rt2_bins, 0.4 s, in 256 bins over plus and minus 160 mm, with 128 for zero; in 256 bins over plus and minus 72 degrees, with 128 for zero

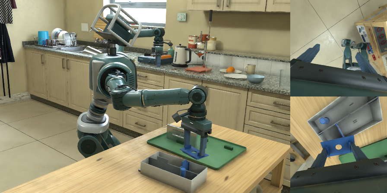R 355 -662 114, 0 1 -100, -54 84 0, 69. L 316 333 270, 0 0 -100, 0 -100 0, 110. Base. Camera 90 -1708 599, 7 96 -26, 100 -6 3

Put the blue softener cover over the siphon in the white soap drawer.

0 92 79 122 128 128 155 118 128 128 128 128 128 128 0 128 128 128
